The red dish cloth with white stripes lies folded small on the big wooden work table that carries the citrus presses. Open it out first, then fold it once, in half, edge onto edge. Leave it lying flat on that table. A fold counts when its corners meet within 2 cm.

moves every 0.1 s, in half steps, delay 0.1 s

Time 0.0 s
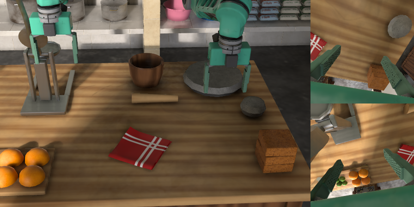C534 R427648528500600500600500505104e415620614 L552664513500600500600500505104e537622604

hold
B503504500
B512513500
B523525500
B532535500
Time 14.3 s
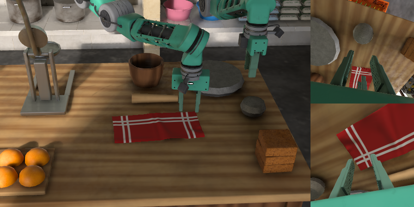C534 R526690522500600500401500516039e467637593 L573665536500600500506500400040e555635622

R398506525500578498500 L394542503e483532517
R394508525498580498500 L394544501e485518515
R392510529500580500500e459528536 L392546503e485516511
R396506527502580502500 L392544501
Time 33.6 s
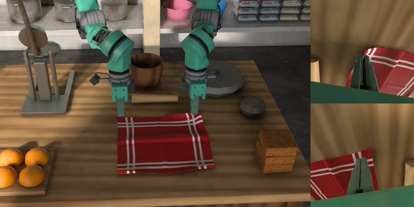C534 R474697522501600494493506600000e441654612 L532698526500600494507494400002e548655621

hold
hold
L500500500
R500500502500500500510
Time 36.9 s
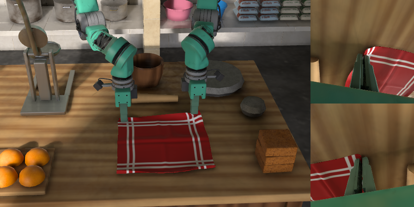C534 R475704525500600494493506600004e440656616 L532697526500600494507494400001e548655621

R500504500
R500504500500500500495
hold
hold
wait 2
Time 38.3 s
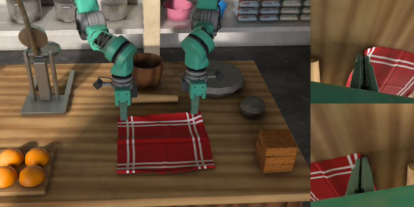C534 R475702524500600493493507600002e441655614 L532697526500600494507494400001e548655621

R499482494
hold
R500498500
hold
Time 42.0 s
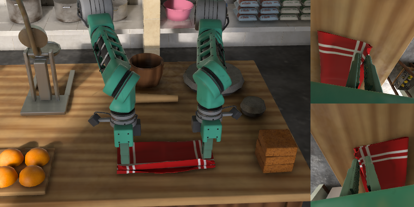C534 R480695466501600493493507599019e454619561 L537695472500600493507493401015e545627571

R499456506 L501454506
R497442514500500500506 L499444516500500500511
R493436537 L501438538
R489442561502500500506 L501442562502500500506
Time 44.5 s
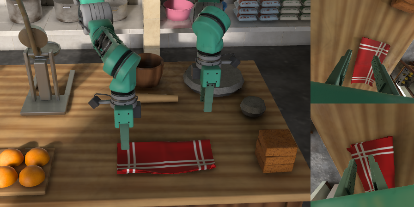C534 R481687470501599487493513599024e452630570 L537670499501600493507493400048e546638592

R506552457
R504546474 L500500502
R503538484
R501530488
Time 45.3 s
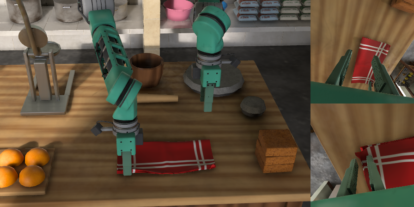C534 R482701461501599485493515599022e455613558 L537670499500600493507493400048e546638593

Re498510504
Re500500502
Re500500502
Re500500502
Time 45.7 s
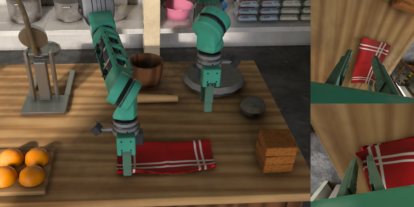C534 R482701461501599485493515599022e455614559 L537670499500600493507493400048e546638592

R500500500500500500491
R500502500
R500504500500500500485
R500506502
R500504502
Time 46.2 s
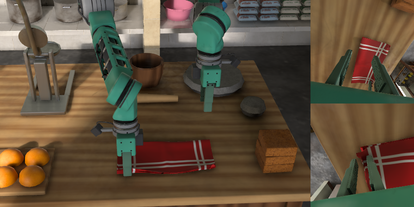C534 R482701461501599485493515599022e455614559 L537670499500600493507493400048e546638592

R500502500
hold
hold
R500500500500500500495
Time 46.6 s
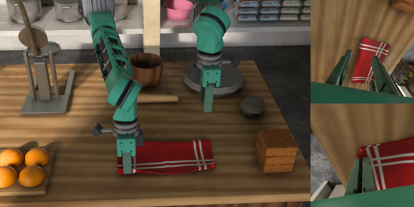C534 R482702461501599485493515599005e455614559 L537670499500600493507493400048e546638592

hold
hold
hold
hold
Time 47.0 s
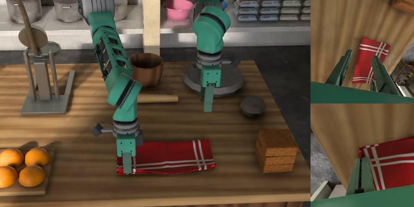C534 R482702461501599485493515599002e455614559 L537670499500600493507493400048e546638592

hold
R500498502
R499490510
R498488522
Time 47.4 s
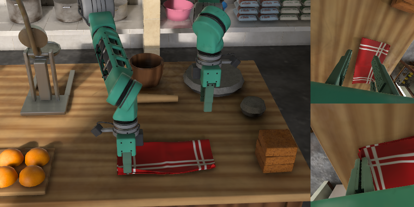C534 R482701461501599484493516599001e455615559 L537670499500600493507493400048e546638592

R497490532
R496494528e493546533
Re497520516
hold
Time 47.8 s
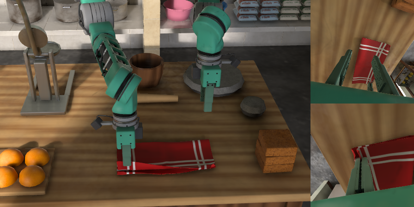C534 R481699466501599484493516598001e453628566 L537670499500600493507493400048e546638592

hold
hold
hold
hold
hold
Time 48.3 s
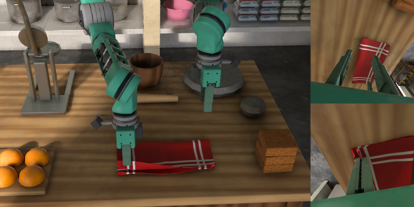C534 R481699466501599485493515599001e453629566 L537670499500600493507493400048e546637593

hold
hold
hold
hold
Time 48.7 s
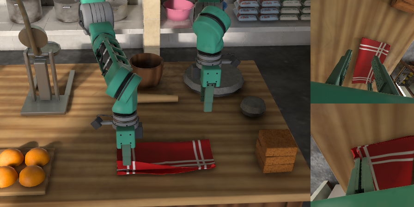C534 R481699466501599485493515599001e453628566 L537670499500600493507493400048e546637593

hold
hold
hold
hold
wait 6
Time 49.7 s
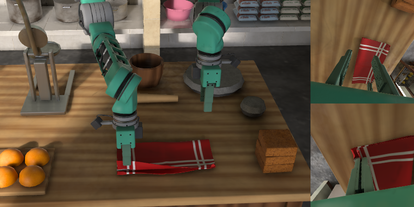C534 R481699466501599485493515599001e453628566 L537670499500600493507493400048e546637593

hold
hold
R501498506 L491506491500500500506
R503494514 L478512480502500500518
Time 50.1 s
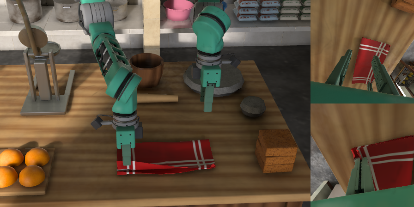C534 R481699466501599485493515599001e453628566 L537670499500600493507493400048e546637593

R504492522 L461522463504500502500
R504490524 L447528448504500502533
R504488526 L434536435506500503500
R504486526 L426540428506500503540
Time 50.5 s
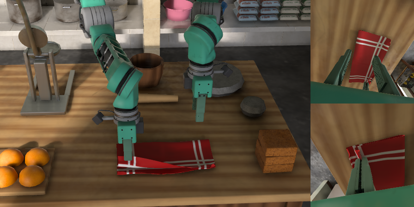C534 R482697470501599484493516598001e453633570 L529675492500600496507496400054e544635586

R502490522 L430542432506500503534
R503492518 L439546441504500504500
L456552456
L469558468
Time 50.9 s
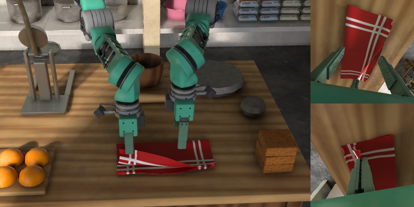C534 R483695474501599484493516598001e453637574 L517683479498600502507502400089e538625572

L480556480
L487544485
L493524491
hold
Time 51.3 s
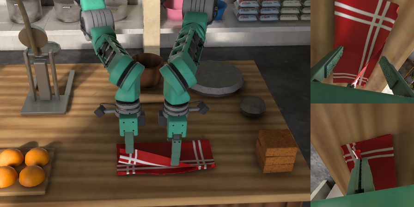C534 R483695475501599485493515599001e453637574 L513693476497600501507501400092e535620567

hold
hold
L502512500
L500524500
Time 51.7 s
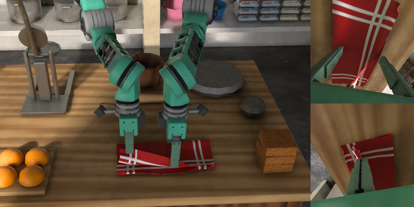C534 R483695475501599485493515599001e453637574 L513693475497600501507501400092e535619567

L500530502
L498528500
L500524500
L500522500
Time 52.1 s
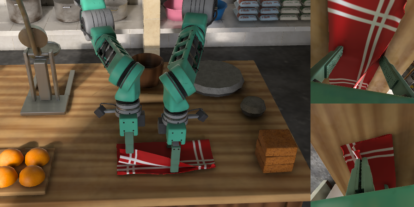C534 R483696475501599485493515599001e453637574 L513699476497600501507501400092e535619566

hold
L500508502
hold
hold
L500508504502500500510
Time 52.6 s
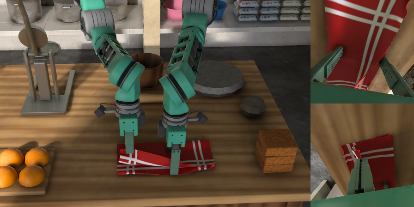C534 R483695475501599485493515599001e453637574 L513700475497600500507500400092e535619566

hold
hold
hold
hold
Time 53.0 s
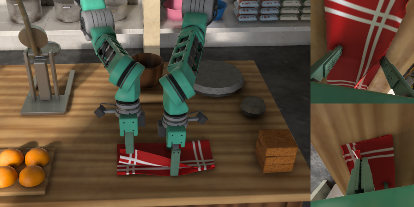C534 R483695474501599485493516599001e453637574 L513700475497600500507500400099e535618565

hold
hold
hold
L501510506502500500503
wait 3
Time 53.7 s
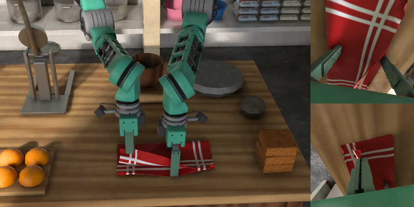C534 R483695475501599485493515599001e453637574 L513700475498600500507500400101e535618565

hold
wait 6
L502502506
L502490504
R500500502 L502476502
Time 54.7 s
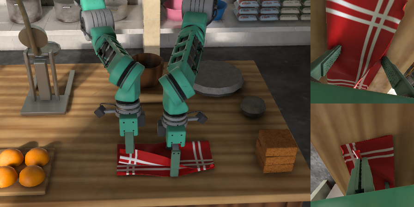C534 R483695474501599485493515599001e453637574 L513699475498600500507500400103e535618565

L500462498
L500460498
L500468500
L500482502
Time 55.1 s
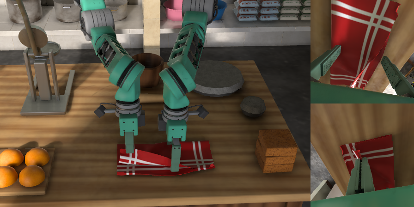C534 R483695475501599485493515599001e453637574 L513694475498600501507501400104e535618566

L500492502
hold
hold
hold
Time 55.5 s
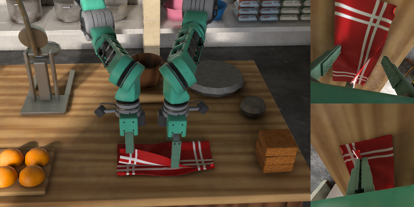C534 R483695475501599485493515599001e453637574 L513691475498600501507501400104e535618566

R497502488 L502488502
R496504478 L506474503
R493506466 L517454509
R495510464 L528440518500500500485
R495514464 L543442539
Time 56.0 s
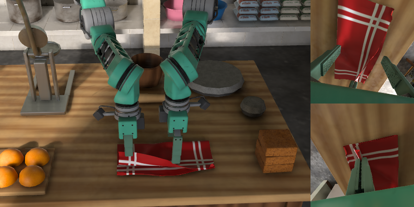C534 R482696471501599485493515599001e453634571 L514687476498600501507501400104e536620568

R496516470 L557452557500500498471
R496518476 L566462571
R499518484 L568464575500500496467
R499510488 L566466567
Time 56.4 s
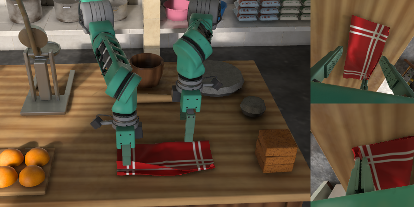C534 R481699465501599485493515599001e454626565 L524677485498600500507500400089e541629577

L559470559502500498480
L546478544502500498500
L531484532
L515492515
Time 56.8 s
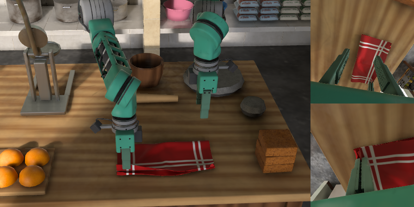C534 R481700464501599485493515599001e454624563 L535671497499600499507499400060e545634587

hold
hold
L500500500
hold
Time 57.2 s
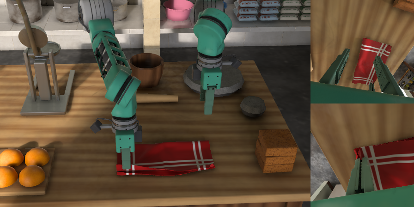C534 R481700464501599485493515599001e454624563 L537670498500600500507500400060e546634589

R500498500500500500510
R500496498
R500494498500500500522
R500492496
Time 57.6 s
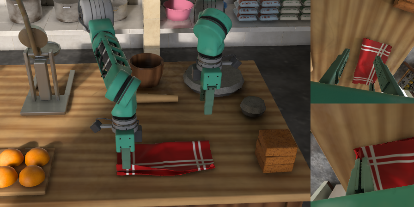C534 R481700464501599485493515599001e454624563 L537670499500600500507500400060e546634589

R500486498
R500476498
R500462502
R499448510
